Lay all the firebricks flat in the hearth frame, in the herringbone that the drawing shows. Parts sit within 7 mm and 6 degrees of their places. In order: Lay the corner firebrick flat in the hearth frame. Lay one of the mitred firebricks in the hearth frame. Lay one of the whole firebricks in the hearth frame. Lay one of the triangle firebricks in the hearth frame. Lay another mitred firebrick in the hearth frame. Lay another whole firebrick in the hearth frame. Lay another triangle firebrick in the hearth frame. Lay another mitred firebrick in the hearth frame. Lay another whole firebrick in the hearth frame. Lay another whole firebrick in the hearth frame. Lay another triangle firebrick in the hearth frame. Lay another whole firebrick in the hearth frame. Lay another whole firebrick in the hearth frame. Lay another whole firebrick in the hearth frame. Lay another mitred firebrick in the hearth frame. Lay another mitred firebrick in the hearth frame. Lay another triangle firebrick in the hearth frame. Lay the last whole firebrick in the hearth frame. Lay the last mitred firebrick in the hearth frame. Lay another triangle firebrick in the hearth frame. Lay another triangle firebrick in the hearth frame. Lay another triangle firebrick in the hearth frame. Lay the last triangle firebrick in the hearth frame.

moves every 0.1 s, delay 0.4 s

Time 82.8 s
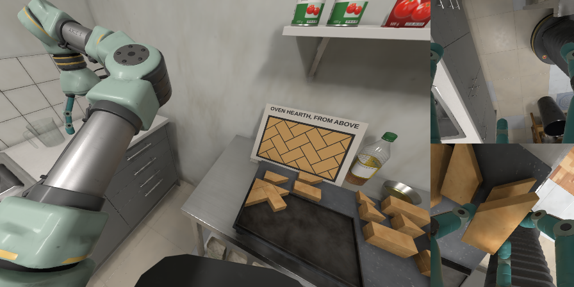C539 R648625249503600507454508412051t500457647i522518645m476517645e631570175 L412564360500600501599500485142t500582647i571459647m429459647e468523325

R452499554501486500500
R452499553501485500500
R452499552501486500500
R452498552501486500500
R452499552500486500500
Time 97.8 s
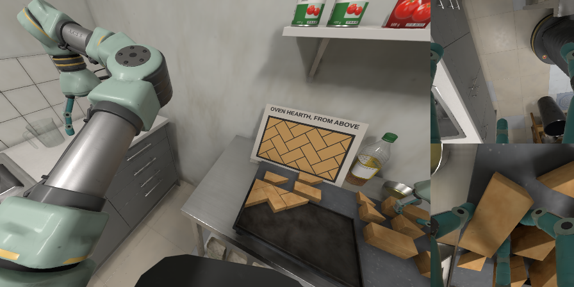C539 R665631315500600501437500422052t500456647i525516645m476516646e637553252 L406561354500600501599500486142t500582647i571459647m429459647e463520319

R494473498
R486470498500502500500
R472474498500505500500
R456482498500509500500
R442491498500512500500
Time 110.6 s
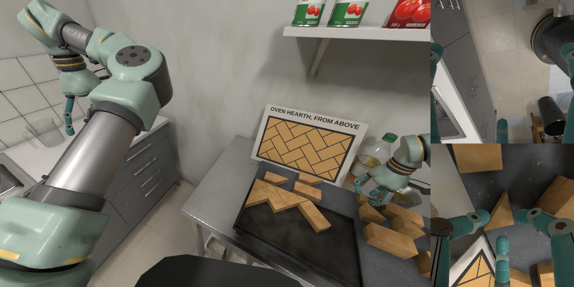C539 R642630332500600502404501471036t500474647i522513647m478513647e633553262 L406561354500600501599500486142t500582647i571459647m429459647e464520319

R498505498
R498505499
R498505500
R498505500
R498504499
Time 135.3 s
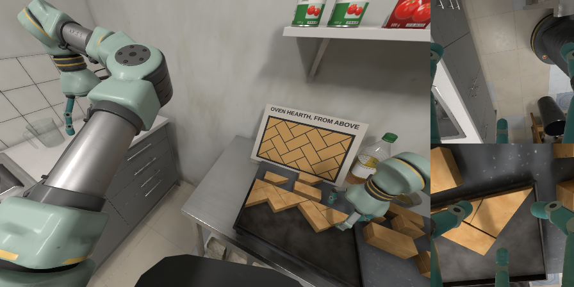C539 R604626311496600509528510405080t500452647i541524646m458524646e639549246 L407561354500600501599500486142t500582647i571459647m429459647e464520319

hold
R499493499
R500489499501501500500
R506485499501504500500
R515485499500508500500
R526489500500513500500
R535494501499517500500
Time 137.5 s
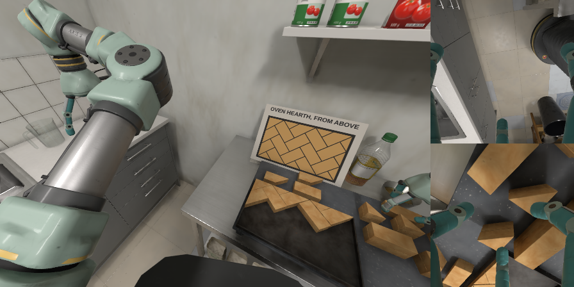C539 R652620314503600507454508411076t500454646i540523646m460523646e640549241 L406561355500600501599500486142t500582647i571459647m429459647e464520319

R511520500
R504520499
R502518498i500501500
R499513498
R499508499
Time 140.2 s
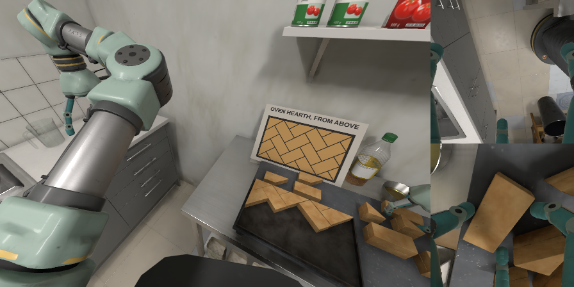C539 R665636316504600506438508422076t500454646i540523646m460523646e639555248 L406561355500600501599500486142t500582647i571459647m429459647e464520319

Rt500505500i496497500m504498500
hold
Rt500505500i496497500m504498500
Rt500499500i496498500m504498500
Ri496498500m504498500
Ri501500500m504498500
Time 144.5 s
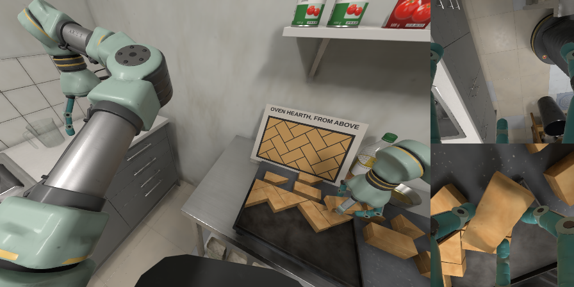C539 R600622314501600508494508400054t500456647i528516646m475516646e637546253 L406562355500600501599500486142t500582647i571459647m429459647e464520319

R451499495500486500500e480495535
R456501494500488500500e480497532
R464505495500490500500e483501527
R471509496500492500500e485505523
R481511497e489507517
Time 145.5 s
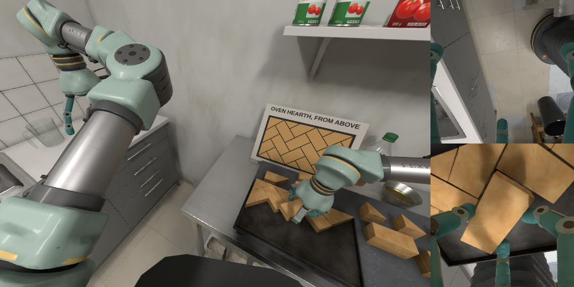C539 R566624311498600507527507404054t500456647i528516646m475516646e626544274 L407561354500600501599500486142t500582647i571459647m429459647e464520319

hold
hold
hold
R500498499
R502500499
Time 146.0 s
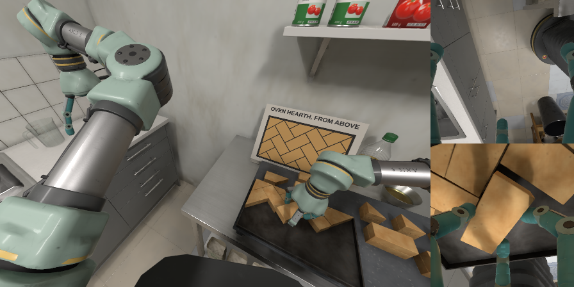C539 R565628311497600507528507404054t500456647i528516646m475516646e625547275 L407561354500600501599500486142t500582647i571459647m429459647e464520319

R503501499
R502502498
R501503498
R500503499
R500503500
R500503501
R500502501
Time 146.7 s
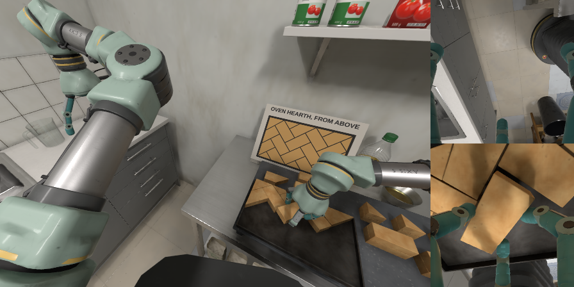C539 R566629311497600507528507404054t500456647i528516646m475516646e625547275 L407561354500600501599500486142t500582647i571459647m429459647e464520319

R501503501
R501502501
R501503500
hold
hold
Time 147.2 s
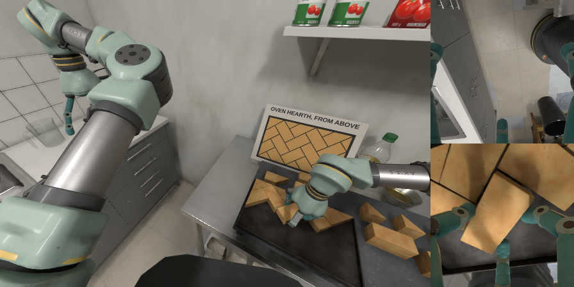C539 R566630312497600507528507404054t500456647i528516646m475516646e625548275 L407561354500600501599500486142t500582647i571459647m429459647e464520319

hold
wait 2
R499499500
R500499500
Rt500511498i499496499m503494498
Rt500504500i500498500m501498500
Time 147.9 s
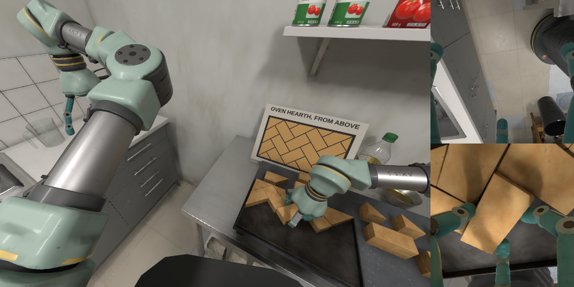C539 R566632312497600507528507404054t500456647i528516646m475516646e625549275 L407561354500600501599500486142t500582647i571459647m429459647e464520319

Rt500499500i501500500m499500500
Rt500498500i502501500m498501500
Rt500497500i504501500m497501500
Rt500495500i507503500m494503500
R499499499t500495499i510505500m487507500
Rt500499499i509505500m488506500
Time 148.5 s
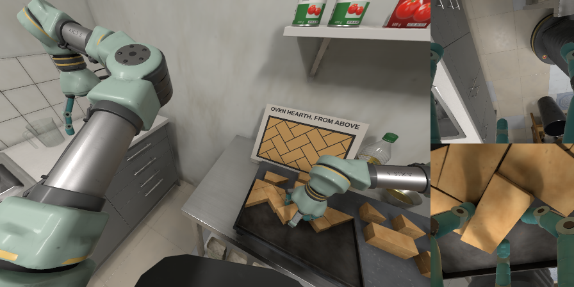C539 R567632312497600507528507404057t500455647i528517646m474517646e625549275 L407561354500600501599500486142t500582647i571459647m429459647e464520319

Rt500502500i506504501
hold
hold
Rt500501500
hold
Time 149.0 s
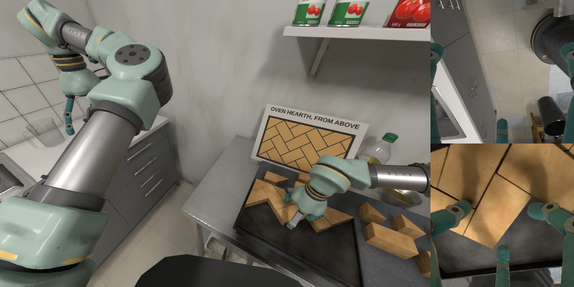C539 R567632313497600507528508404077t500451646i539523646m461523646e625549275 L407561354500600501599500486142t500582647i571459647m429459647e464520319

hold
R499496499
R499492499
R500486499
R500481499501500500500
R500479498
R499481498
R499485498
hold
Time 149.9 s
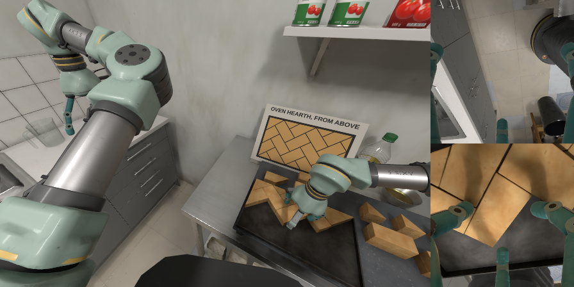C539 R567630313497600507528508404078t500453647i541524647m460524646e626548275 L407561354500600501599500486142t500582647i571459647m429459647e464520319

hold
R500497499
hold
hold
hold
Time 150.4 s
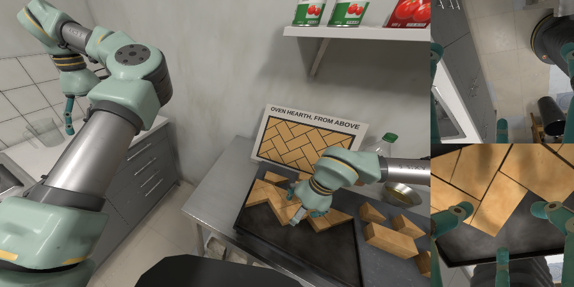C539 R567625313497600508528508404078t500453647i541524647m460524646e626545274 L407561354500600501599500486142t500582647i571459647m429459647e464520319

R500495499
R501491499500501500500
R507486496500504500500
R516485493500507500500
R529488488500511500500
R541492484500514500500
R552496481500518500500
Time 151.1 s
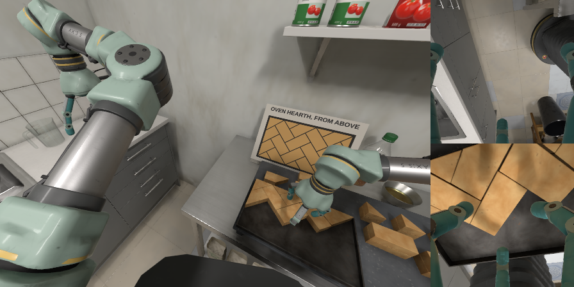C539 R567623313497600508528508404078t500453647i541524647m460524646e626545273 L407561354500600501599500486142t500582647i571459647m429459647e464520319

R559497479500521500500e525505447
R563497479500523500500
R564496479500523499500
R564497479500523499500
R564498479499523499500t500501500i499499500m501499501
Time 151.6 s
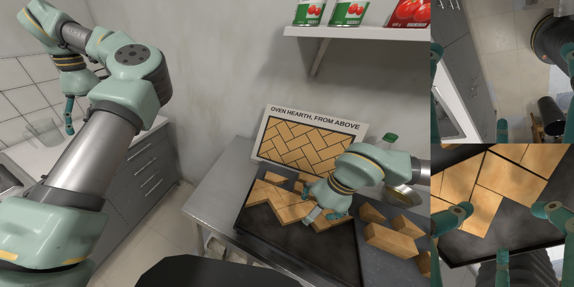C539 R577620309498600508515508402078t500453647i541524647m460524646e633544262 L407561354500600501599500486142t500582647i571459647m429459647e464520319

R561499479500522500500m500499501
R558499478500521500500
R552499478500519500500
R547499479500517499500
R542500482499515499500
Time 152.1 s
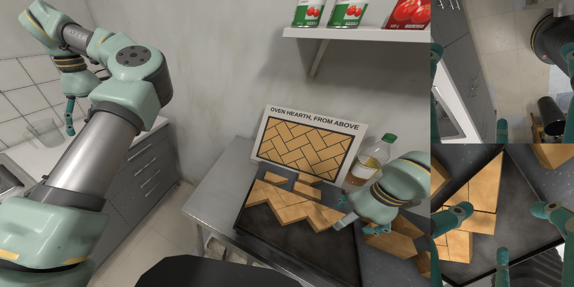C539 R601620302500600508486508401077t500453647i540524647m460524646e641548241 L407562355500600501599500486142t500582647i571459647m429459647e464520319

R538501486500513499500
R532504489500511499500
R526507491500509500500
R517509494
R509510496
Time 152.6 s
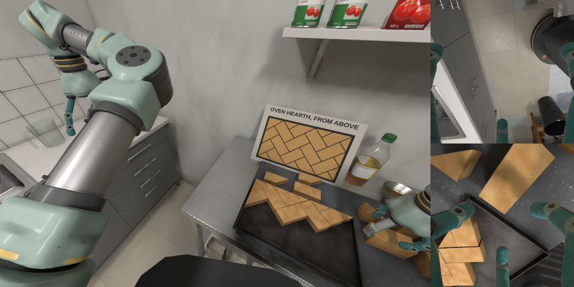C539 R623620295502600508461508408076t500454647i540523647m460523647e643553223 L406562355500600501599500486142t500582647i571459647m429459647e464520320

R503508498
R500505499
hold
hold
R499499499
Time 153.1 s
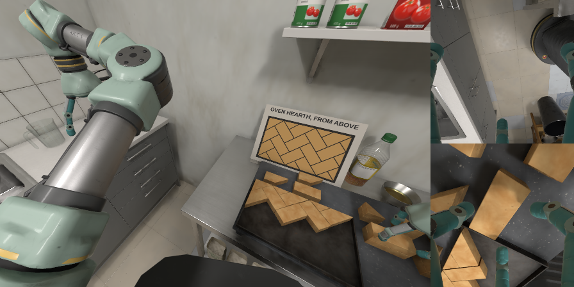C539 R631623292503600507452508412076t500454647i540523647m460523647e643555219 L406562355500600501599500486142t500582647i571459647m429459647e464520320

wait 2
R499499499
R499501500
R499503500500500499500
R499504500
R499504500
R499504499
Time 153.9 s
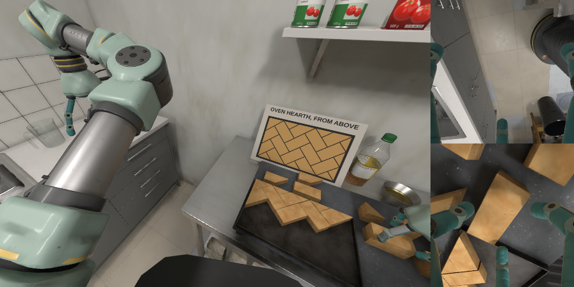C539 R631625292503600507452508412076t500454647i540523647m460523647e643555220 L406562355500600501599500486142t500582647i571459647m429459647e464520320

R499504499
R498505499
R498505499
R498506499
R499506499
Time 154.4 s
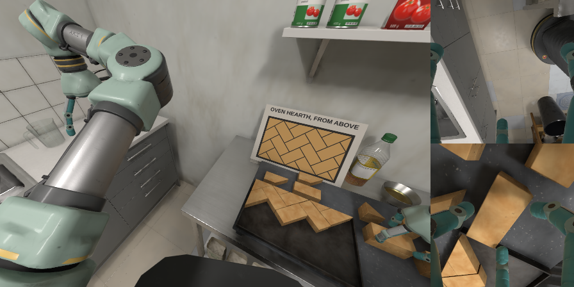C539 R631627293504600507452508412076t500454647i540523647m460523647e643555220 L406562355500600501599500486142t500582647i571459647m429459647e464520320

R499506498
R499505498
hold
hold
hold
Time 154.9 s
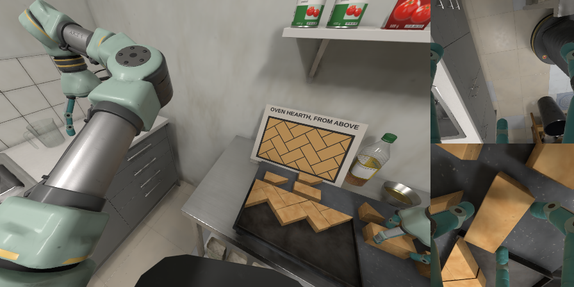C539 R631629293504600507452508412076t500454647i540523647m460523647e643555221 L406562355500600501599500486142t500582647i571459647m429459647e464520320

hold
Rt500504500i496498500m504498500
Rt500505500m505497500
Rt500505500i495497500
Rt500501500i495497500m505497500
Ri495497500m505497500
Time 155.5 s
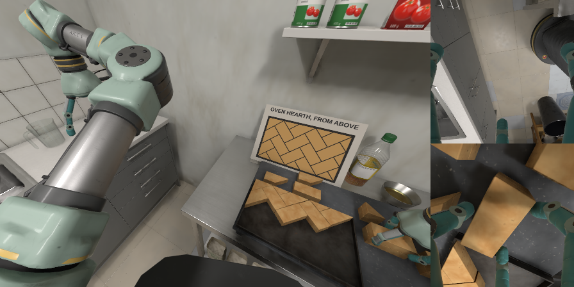C539 R631631292504600507452508412075t500454647i539523647m461523647e643555221 L406562355500600501599500486142t500582647i571459647m429459647e464520320

Ri495497500m505497500
Ri495497500m505497500
Ri495497499m506496499
Ri495496499m506496499
Ri495496499m506496499
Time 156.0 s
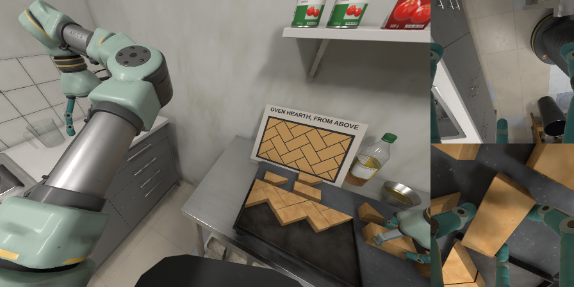C539 R631631292504600507452508412065t500457647i533520647m467520647e643555221 L406562355500600501599500486142t500582647i571459647m429459647e464520319

Rt500501500
Ri496497500m505496500
Rt500501500i496497500m505496500
Ri496496500
Ri495496499m506495499
Rt500501499i495496499m506495499
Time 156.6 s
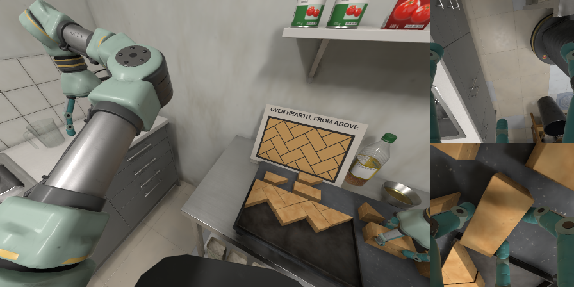C539 R631631292504600507452508412057t500455647i528517647m473517647e643555221 L406562355500600501599500486142t500582647i571459647m429459647e464520320

Ri499498499m506495499
Rt500501500m506495499
Rt500501500m506495499
Rm506495499
Rt500501500m506495499
Rm506494499
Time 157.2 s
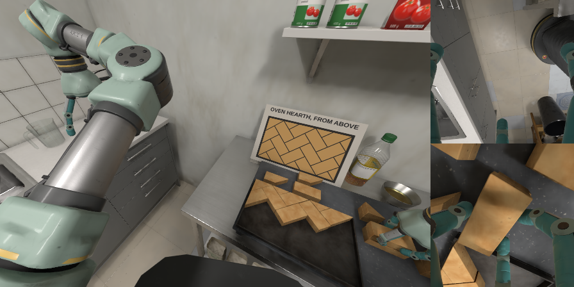C539 R631631293504600507452508412052t500452647i525515647m478514648e643555221 L406562355500600501599500486142t500582647i571459647m429459647e464520320

Rt500500499m507494498
Rm507494498
Rm507494498
Rt500501500
Rm506494498
R498498499500500500500t500501500
Rt500501500m506494499
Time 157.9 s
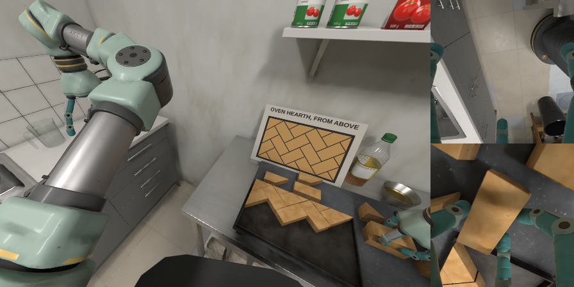C539 R631631293503600507452508412050t500449646i525514646m484512648e643555221 L406562355500600501599500486142t500582647i571459647m429459647e464520320

Rt500501500
R499498499t500501500m506494498
Rt500501500m507493498
Rt500501500m507493498
Rt500501500m505494498
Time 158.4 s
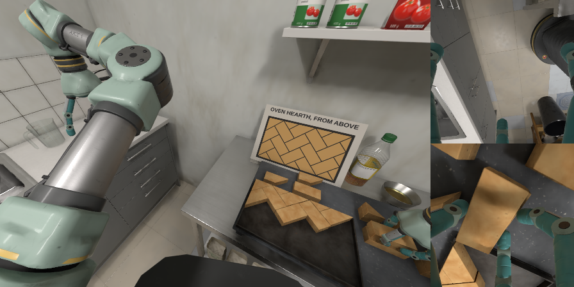C539 R631631292503600507452508413048t500447646i525514646m488510649e643555221 L406562355500600501599500486142t500582647i571459647m429459647e464520320

Rt500506500i495497498m506494495
Rt500511500i490495497m510491492
Rt500514499i488493495m513490490
Rm510490492
Ri495497498m509488493
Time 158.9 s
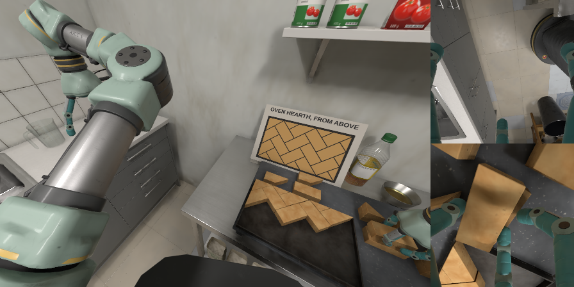C539 R631631292503600507452508412046t500445646i524514646m493507648e643555221 L406562355500600501599500486142t500582647i571459647m429459647e464520320

Rt500512499
Rm506488494
hold
hold
hold
hold
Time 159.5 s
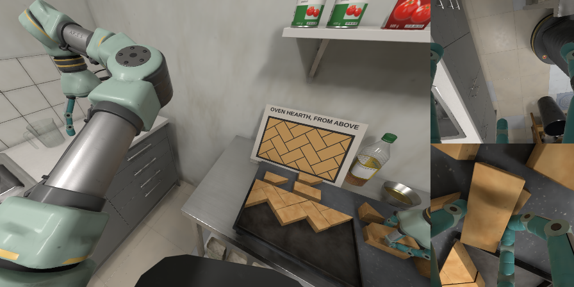C539 R631631292503600507452508412035t500448646i513508642m499509645e643555221 L406562355500600501599500486142t500582647i571459647m429459647e464520319

R498497500
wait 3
R499497499
hold
hold
R499494499
R499490499
R499483499
R497477499
R488475501500503500500
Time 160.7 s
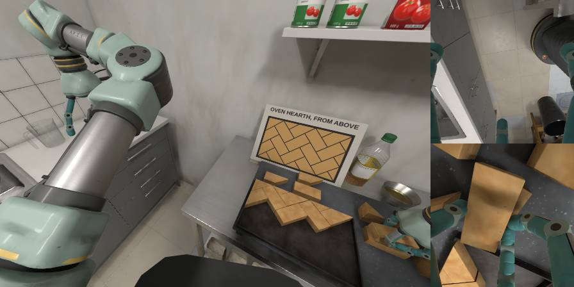C539 R631631293503600507452508412035t500448646i513508642m499509645e643555221 L406562355500600501599500486142t500582647i571459647m429459647e464520319

R476477503500506500500
R462484507500509500500
R450491511500512500500e499488533 Le499502500
R441496515500514500500
R436498517500516500500
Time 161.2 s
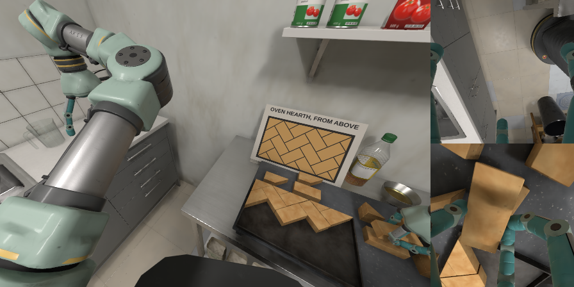C539 R630625293503600507451508413035t500448646i513508642m500509645e643555221 L406562355500600501599500486142t500582647i571459647m429459647e464520319

R433498518500517500500
R431499518500518500500
R429499518500518500500
R428499517501518500500
R429499517501518500500e473494571
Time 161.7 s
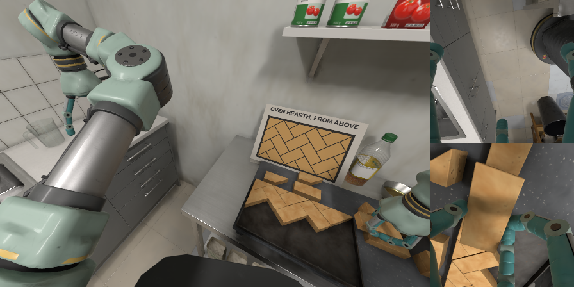C539 R612622298504600506438508422035t500448646i513508642m500509645e642550235 L406562355500600501599500486142t500582647i571459647m429459647e464520320

R430499517501518500500e469496570
R430499516500518500500e465498569
R431498516500517501500e459501567
R434497514500517501500
R438496514500516500500
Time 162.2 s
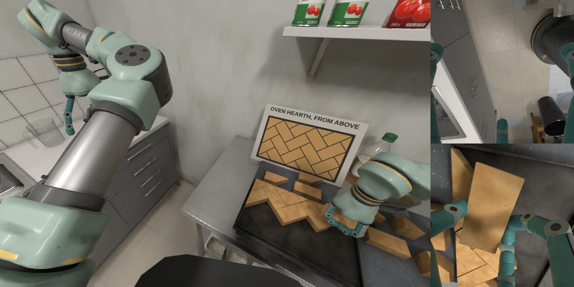C539 R589622304506600505423508436035t500448646i513508642m500509645e636547255 L406561355500600501599500486142t500582647i571459647m429459647e464520319

R443496512501514500500
R448497510500513500500
R453498509501512500500
R458499508500510500500
R466502506500508500500
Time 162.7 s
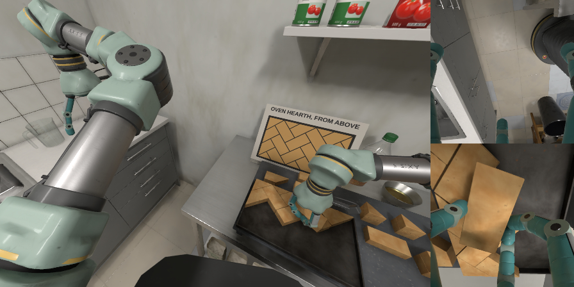C539 R562622311507600504410508457035t500448646i513508642m500509645e620547282 L407561354500600501599500486142t500582647i571459647m429459647e464520319

R473506505500506501500
R482510502
R490512501501503500500
R495510500
hold
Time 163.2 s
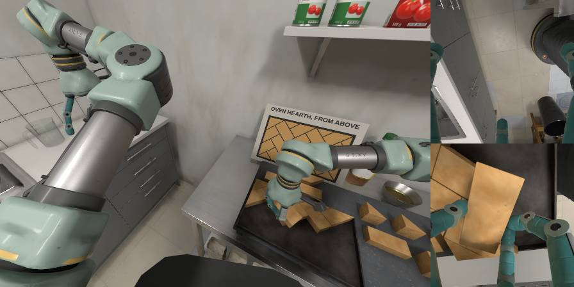C539 R546622315508600503405508469035t500448646i513508642m500509645e608550294 L407561354500600501599500486142t500582647i571459647m429459647e464520319

R500502499
R500500499
hold
hold
hold
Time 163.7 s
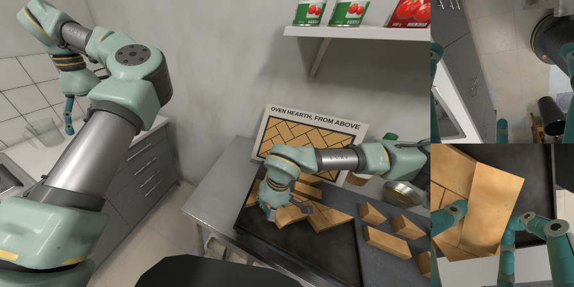C539 R543626315507600503404508473035t500448646i513508642m500509645e605553295 L407561354500600501599500486142t500582647i571459647m429459647e464520319

hold
hold
hold
R501499498
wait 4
R499498499
R498497499500501500500
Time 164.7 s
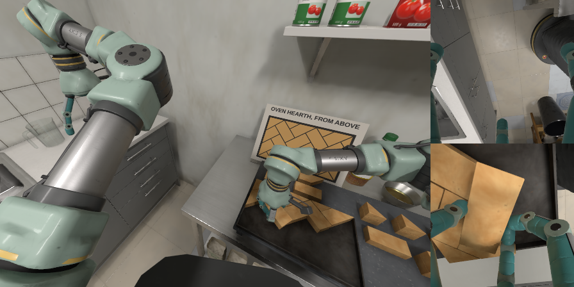C539 R543627316507600503404508473035t500448646i513508642m500509645e606553295 L407561354500600501599500486142t500582647i571459647m429459647e464520319

R497497499500502500500
R497496499500503500500
R496496500500505500500
R496497500500506500500
R496498501500507500500
R496498501500508500500
R496498502500508500500
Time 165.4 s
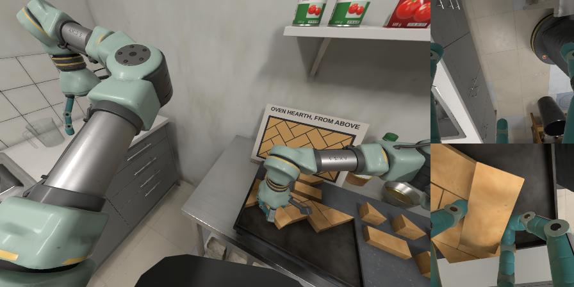C539 R543627316507600503404508474035t500448646i513508642m500509645e605553296 L407561354500600501599500486142t500582647i571459647m429459647e464520319

R496498502500508500500
R496498502500507500500
R496498501500506499500
R497499500500505499500
R497499500500504499500
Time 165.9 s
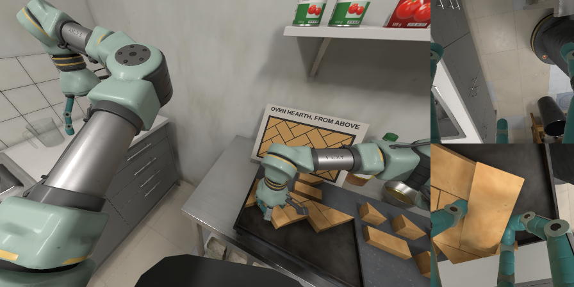C539 R541627316507600502402507482035t500448646i513508642m500509645e604554296 L407561354500600501599500486142t500582647i571459647m429459647e464520319

R499500500500503500500
R500500500
hold
R500500499
hold
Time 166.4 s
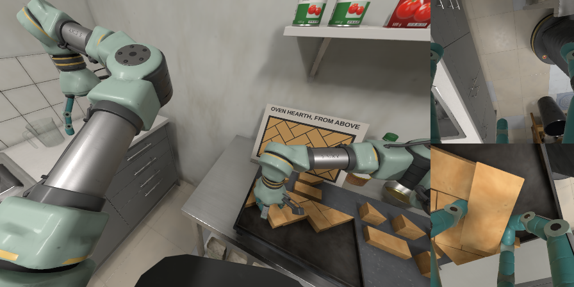C539 R540627317508600501401508490035t500448646i513508642m500509645e603555297 L407561354500600501599500486142t500582647i571459647m429459647e464520319

hold
hold
hold
hold
R500501499
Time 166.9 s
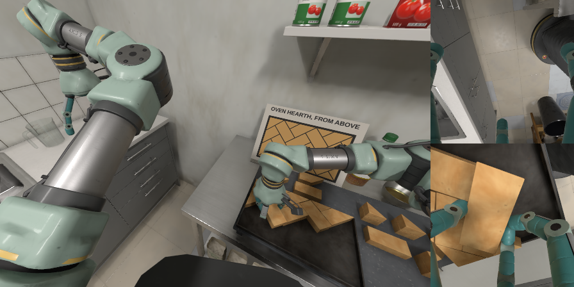C539 R540628317507600501401508492035t500448646i513508642m500509645e603556297 L407561354500600501599500486142t500582647i571459647m429459647e464520319

R500502499
R500503499
R500503499
R500504499
R500505499
R500505499
R500504499
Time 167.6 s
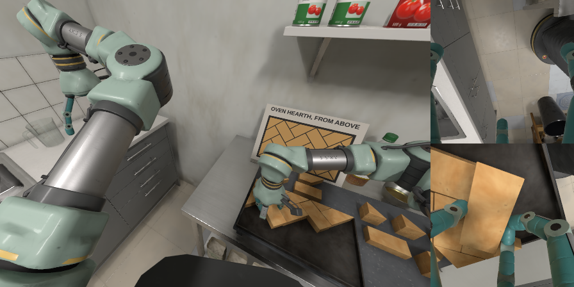C539 R540629318507600501401508492035t500448646i513508642m500509645e603557297 L407561354500600501599500486142t500582647i571459647m429459647e464520319

R501502500
R501501501
R502500501
R501500501
R501500501
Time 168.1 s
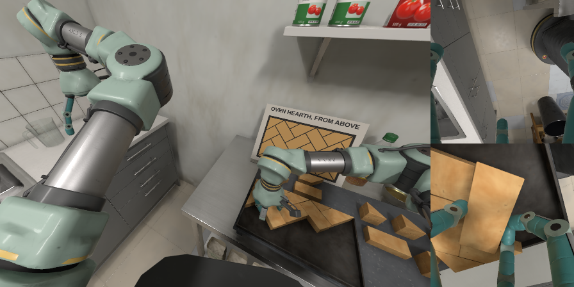C539 R540631318507600501401507492035t500448646i513508642m500509645e603558297 L407561354500600501599500486142t500582647i571459647m429459647e464520319

hold
hold
hold
hold
R500499499t500506500i499500500m503494498
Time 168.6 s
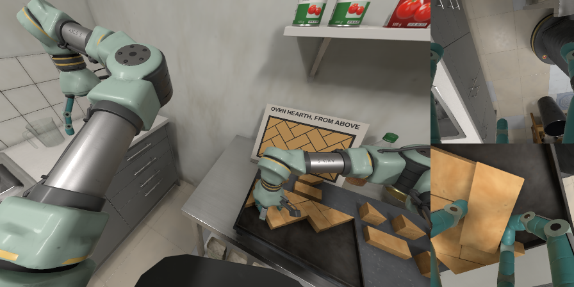C539 R541632318507600501401508492035t500448646i513508642m500509645e603559297 L407561354500600501599500486142t500582647i571459647m429459647e464520319

Rt500499500i499500500m501500500
Rt500498500i501501500m499501500
R499498498t500497500i503501500m497501499
Rt500497500i504502500m496501499
Rt500489500i520512503m480507501
R500499499t500483500i529517504m465514502
